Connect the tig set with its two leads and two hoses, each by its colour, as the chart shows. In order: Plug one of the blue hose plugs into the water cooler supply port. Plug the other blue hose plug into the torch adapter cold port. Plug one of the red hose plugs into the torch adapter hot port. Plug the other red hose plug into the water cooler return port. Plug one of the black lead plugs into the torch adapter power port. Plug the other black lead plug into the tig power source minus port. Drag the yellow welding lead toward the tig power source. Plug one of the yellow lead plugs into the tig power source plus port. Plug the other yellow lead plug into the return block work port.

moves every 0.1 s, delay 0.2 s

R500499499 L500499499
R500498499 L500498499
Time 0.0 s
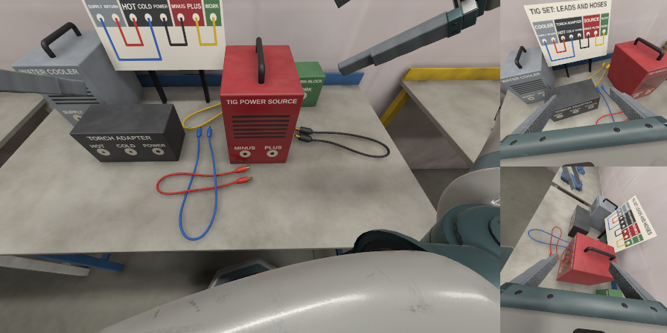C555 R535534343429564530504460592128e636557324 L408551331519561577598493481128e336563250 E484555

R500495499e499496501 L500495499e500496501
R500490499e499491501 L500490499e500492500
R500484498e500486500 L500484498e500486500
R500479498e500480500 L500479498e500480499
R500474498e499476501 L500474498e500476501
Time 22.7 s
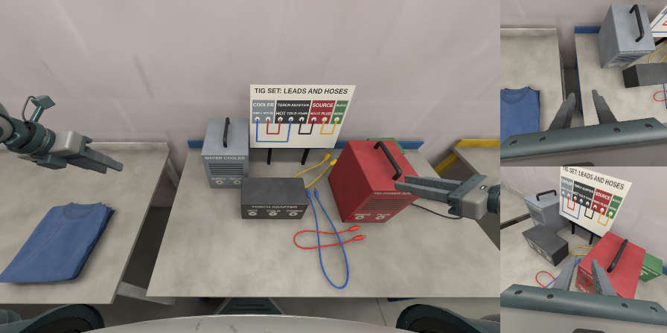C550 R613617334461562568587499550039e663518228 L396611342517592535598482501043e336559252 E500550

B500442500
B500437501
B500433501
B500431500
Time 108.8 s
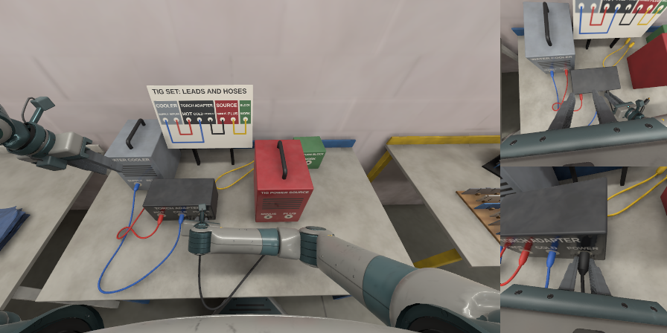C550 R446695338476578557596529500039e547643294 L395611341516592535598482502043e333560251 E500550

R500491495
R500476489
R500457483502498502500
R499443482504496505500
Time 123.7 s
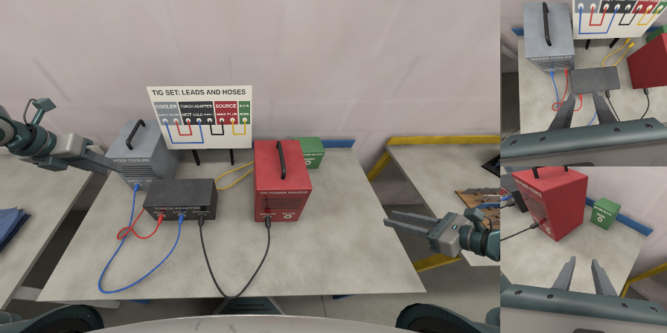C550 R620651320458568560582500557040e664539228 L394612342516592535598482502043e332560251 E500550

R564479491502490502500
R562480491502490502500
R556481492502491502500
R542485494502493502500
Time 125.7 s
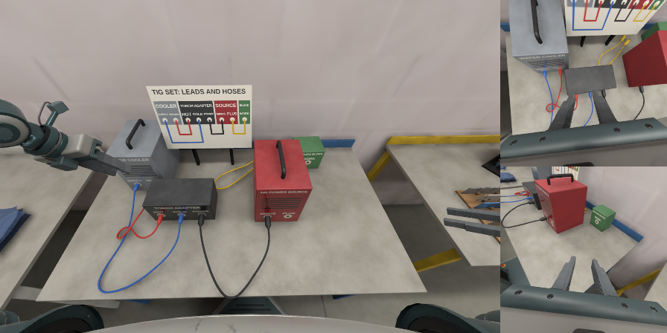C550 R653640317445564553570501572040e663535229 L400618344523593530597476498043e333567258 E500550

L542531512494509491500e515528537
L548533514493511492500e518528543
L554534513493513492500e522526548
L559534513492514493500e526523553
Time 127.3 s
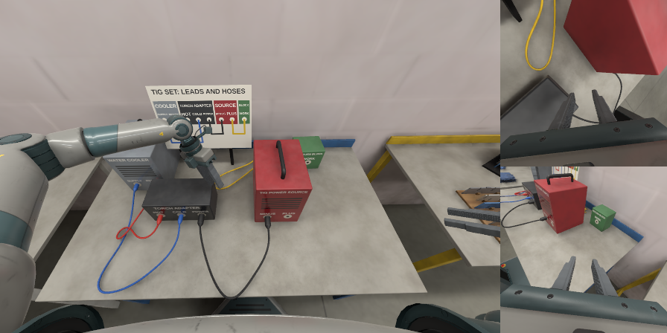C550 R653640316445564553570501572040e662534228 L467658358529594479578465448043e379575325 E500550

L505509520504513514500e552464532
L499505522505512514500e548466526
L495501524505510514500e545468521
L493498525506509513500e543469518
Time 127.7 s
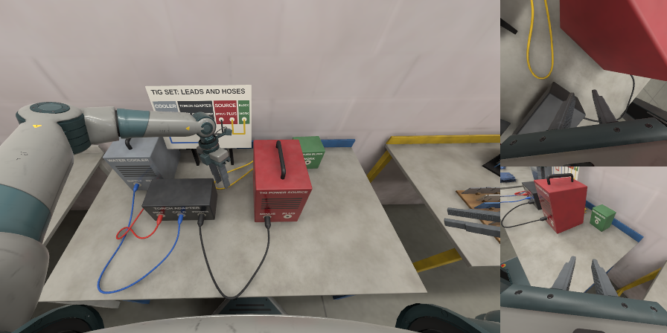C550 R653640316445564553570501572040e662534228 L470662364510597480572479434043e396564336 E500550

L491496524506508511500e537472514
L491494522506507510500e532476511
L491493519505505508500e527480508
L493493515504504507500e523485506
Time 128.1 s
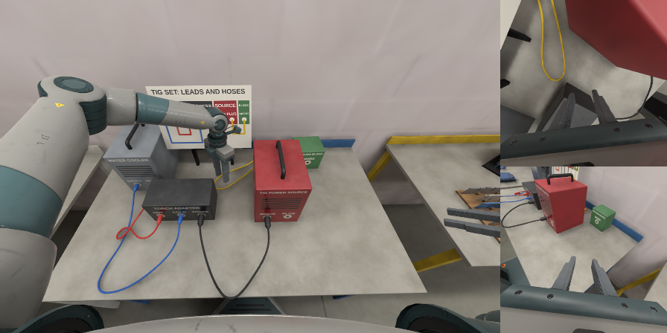C550 R653640316445564553570501572040e662534228 L467662372496599486568492427043e407554340 E500550

L494495511503503505500e517490504
L496496506e512494503
hold
hold
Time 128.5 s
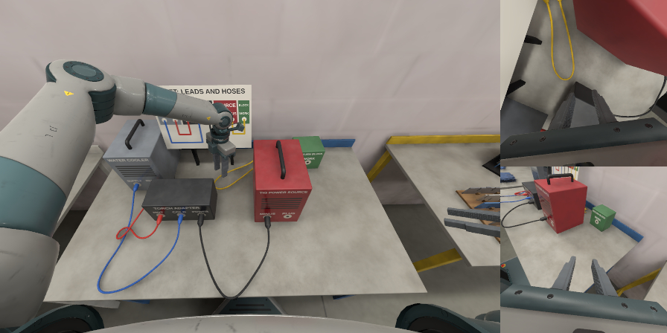C550 R653640316445564553570501572040e662534228 L466660377488599490565500424043e413550342 E500550

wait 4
L498500499
hold
hold
hold
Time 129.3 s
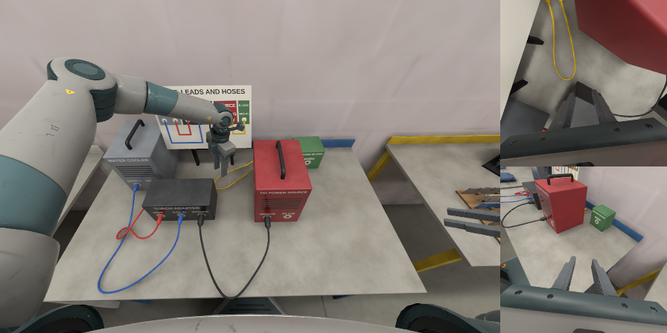C550 R653640316445564553570501572040e662534228 L465660377488599490565500424043e413549342 E500550

hold
L501511507
L504523515
L506538523
R499499499 L505546526500500501492
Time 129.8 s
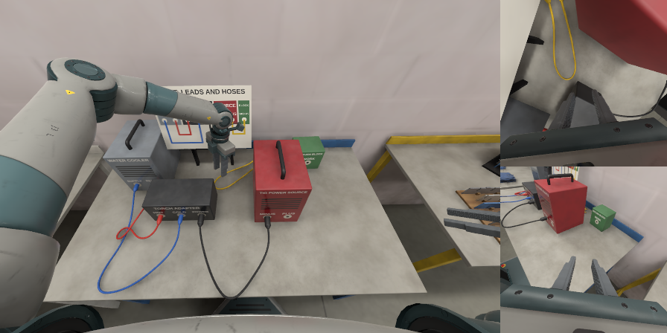C550 R653640316445564553570501572040e662534228 L466662379488599490565500424043e415552343 E500550

L502552522
L498553516
L494548507
L491540500
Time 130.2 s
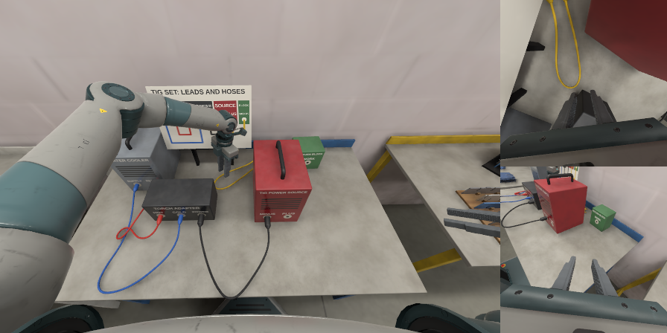C550 R653640316445564553570501572040e662534228 L467677386487599489565499424035e424567343 E500550

L492526497
L494514497
hold
hold
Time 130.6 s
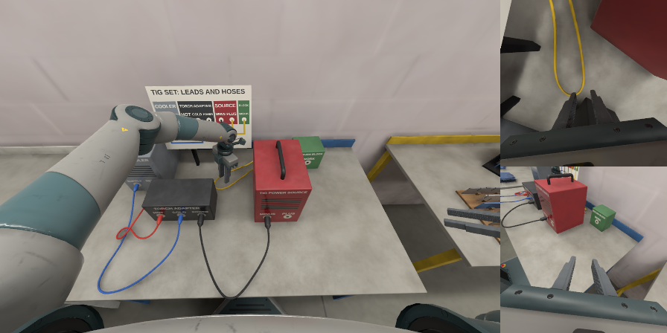C550 R653640316445564553570500572040e662534228 L465690387487599489565500424035e426576342 E500550

hold
hold
L498513497501502499500
L497527496501504499500
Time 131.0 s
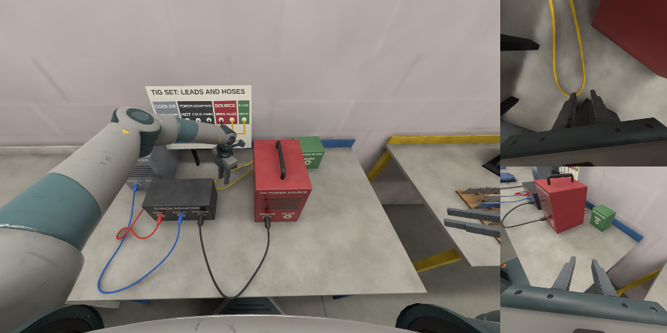C550 R653640316445564553570501572040e662534228 L465691387487599490565500424035e426576341 E500550

L497538494500505499500
L497539495500505500500
L498535496
L498529497501502500500
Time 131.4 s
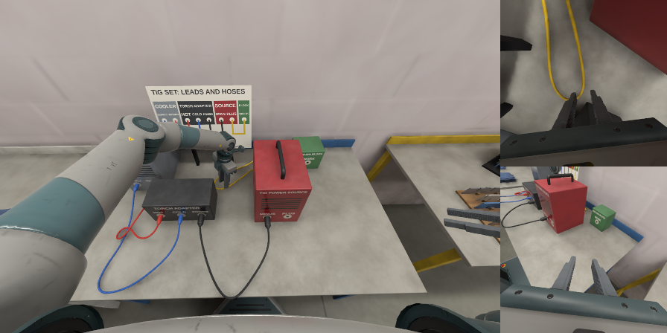C550 R653640316445564553570501572040e662534228 L465701386488599490561500421035e429584340 E500550

L499518498
hold
hold
L499500499500500500466
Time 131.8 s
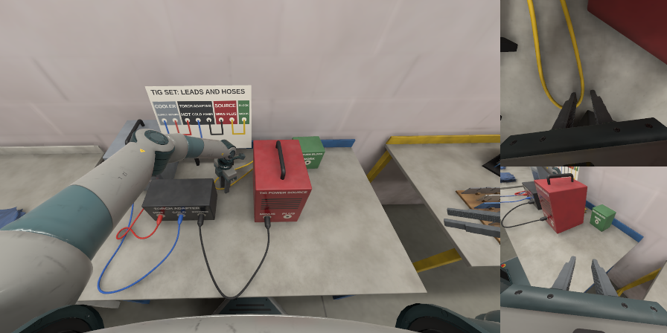C550 R653640316445564553570501572040e662534228 L464708386488599491560500420034e431590338 E500550

hold
hold
hold
hold
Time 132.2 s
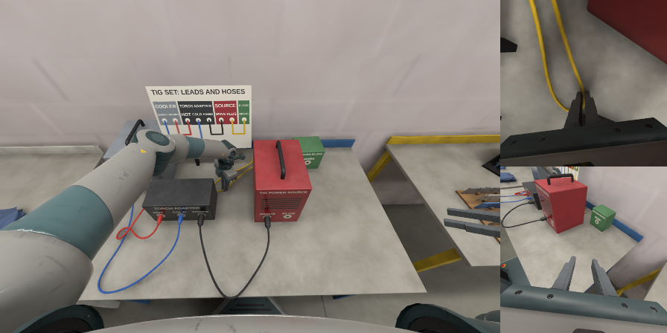C550 R653640316445564553570501572040e662534228 L464708386487599491560500420007e431590338 E500550

hold
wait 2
L498483498
L499464497e487468510
L502445495
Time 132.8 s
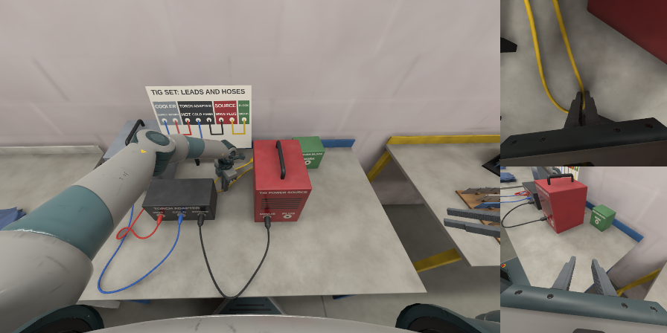C550 R653640316445564553570501572040e662534228 L464708386488599491560500420007e431589338 E500550

L506435490
L509432485499500500500
L512432481
L513433478
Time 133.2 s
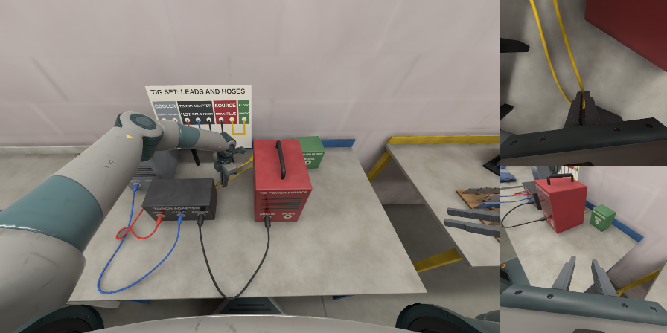C550 R653640316445564553570501572040e662534228 L466692384488599492560501420007e423572342 E500550

L512433476
L510433475
L508433473e489451498
L505434471e489451496
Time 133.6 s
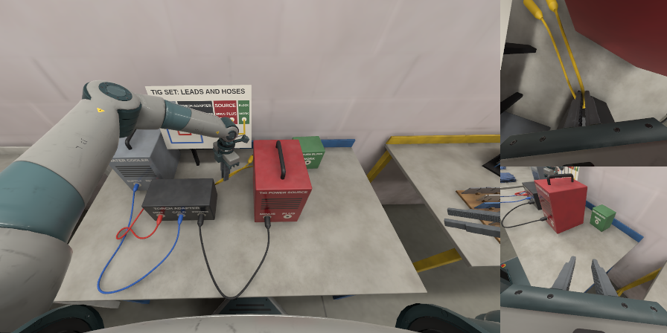C550 R653640316445564553570501572040e662534228 L470670378487599492559501420007e418554343 E500550

L504435470e490451494
L502435469e489453492
L501436468e489454490
L501437467
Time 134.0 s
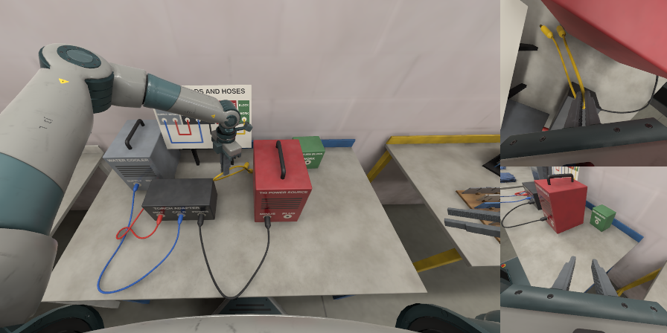C550 R653640316445564553570501572040e662534228 L472649369487599492559501420007e413537341 E500550

L501438466
L503441464
L505444462
L508448459
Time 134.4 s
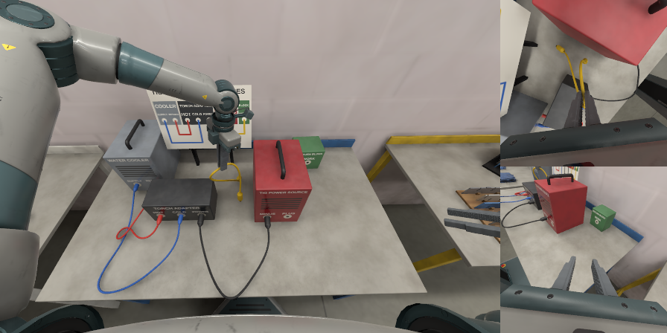C550 R653640316445564553570501572040e662534228 L472628358487599491559501420007e408523336 E500550

L510452457
L512456456e505466487
L513460454
L515464454
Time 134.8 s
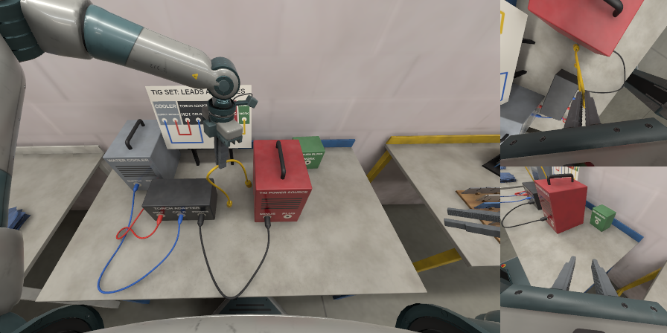C550 R653640316445564553570501572040e662534228 L476610344487599491560501420007e407511332 E500550

L516467453
L517470453
L517471454
L516474456e518476490
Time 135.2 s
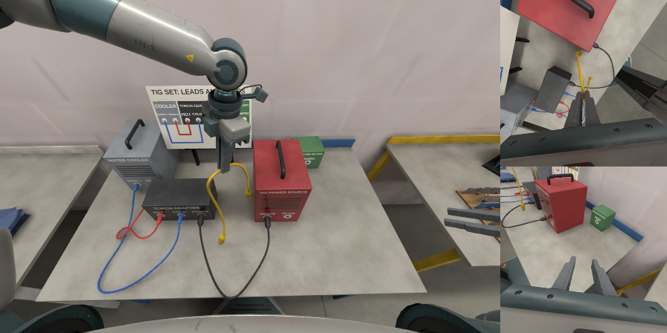C550 R653640316445564553570501572040e662534228 L480600331487599491560501420007e410501328 E500550

L514477461
L509484472
L505490484
hold
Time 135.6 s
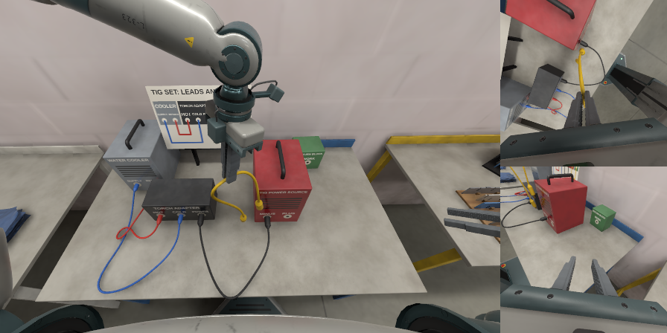C550 R653640316445564553570501572040e662534228 L486592317487599491560501420007e415494324 E500550

hold
hold
hold
hold
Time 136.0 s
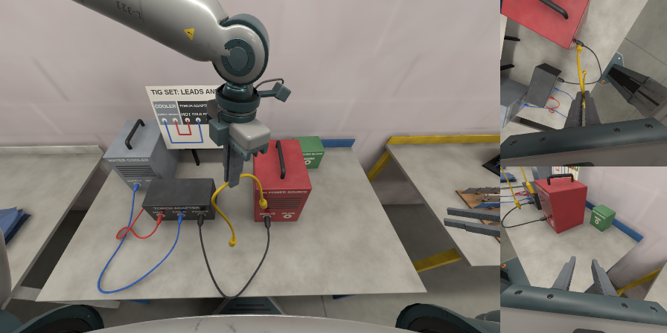C550 R653640316445564553570501572040e662534228 L487591315487599491560500420007e416493324 E500550

hold
L499499498
hold
hold
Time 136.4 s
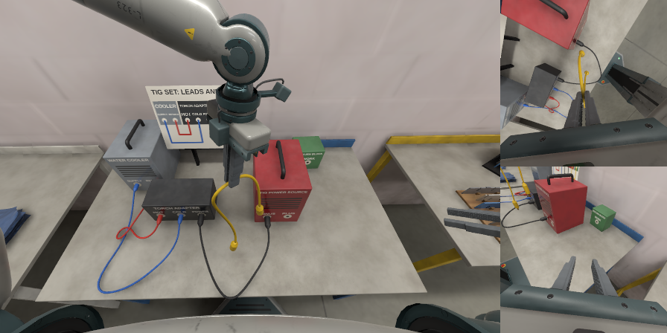C550 R653640316445564553570501572040e662534228 L487591315487599491560500420007e416493324 E500550

hold
hold
hold
hold
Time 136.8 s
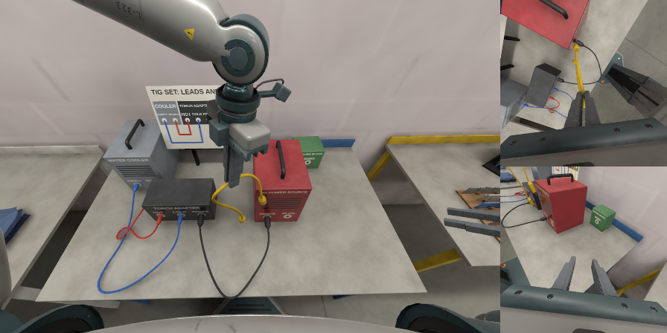C550 R653640316445564553570501572040e662534228 L487591315487599491560500420007e416493324 E500550

hold
hold
hold
hold
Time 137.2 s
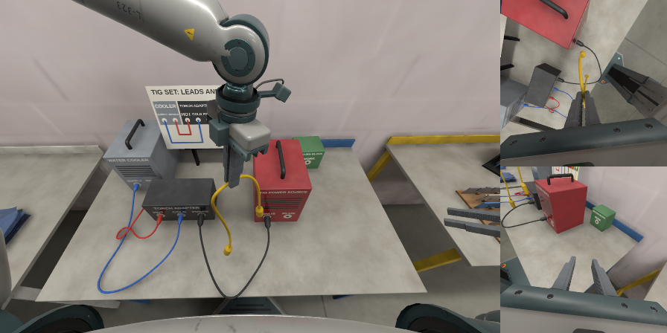C550 R653640316445564553570501572040e662534228 L487591315487599491560500420007e416493324 E500550

hold
hold
hold
hold
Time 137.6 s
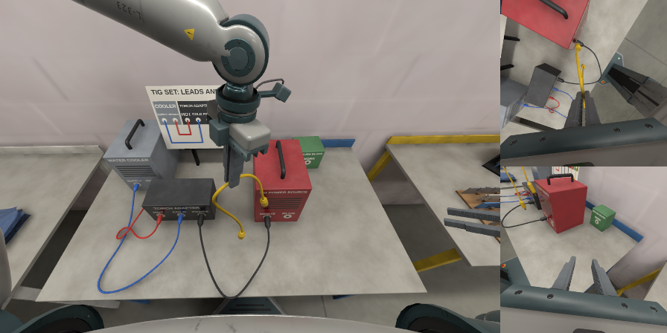C550 R653640316445564553570501572040e662534228 L487591315487599491560500420007e416493324 E500550

hold
hold
hold
hold
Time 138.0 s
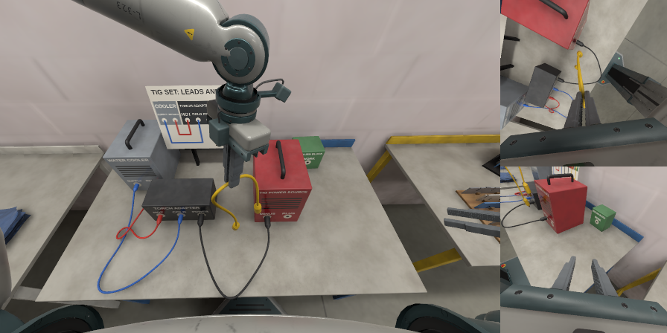C550 R653640316445564553570501572040e662534228 L487591315487599491560500420007e416493324 E500550

hold
hold
hold
hold
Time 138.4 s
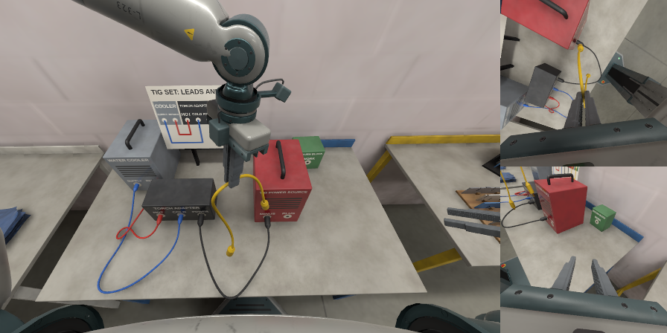C550 R653640316445564553570501572040e662534228 L487591315487599491560500420007e416493324 E500550

B500499500
B500493500
B500485500
B500475500
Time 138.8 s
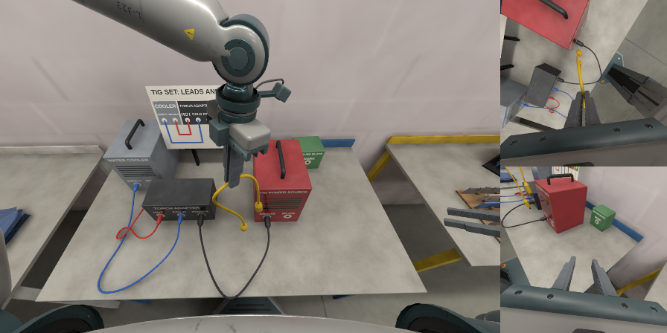C550 R653640316445564553570500572040e663534228 L487591315487599491560500420007e417493324 E500550

B501467500
B501459501
B501453501
B500448501
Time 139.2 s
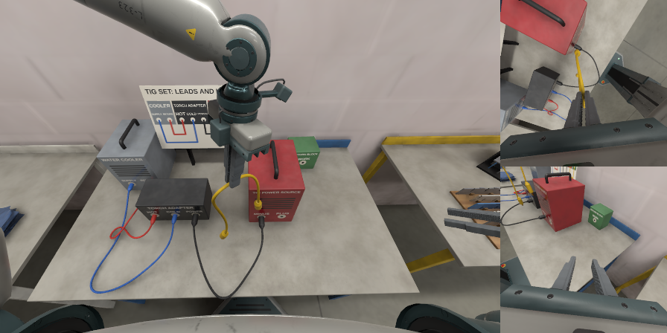C550 R653640316445564554570500572040e666535229 L487591315487599491560500420007e420493325 E500550

B501444500
B501442500
B501441501
B500441501
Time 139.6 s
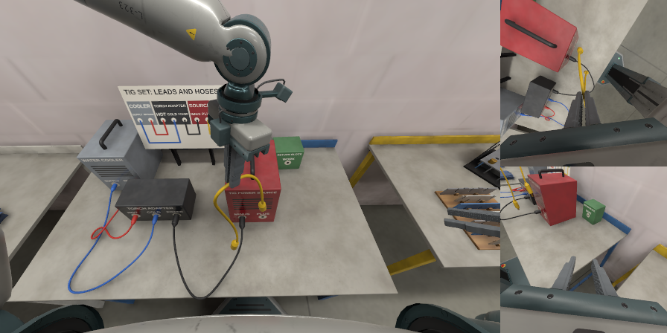C550 R653640316445564553570501572040e666534228 L487591315487599491560500420007e419493324 E500550

B501443500
B501448500
B501453501
B500459501
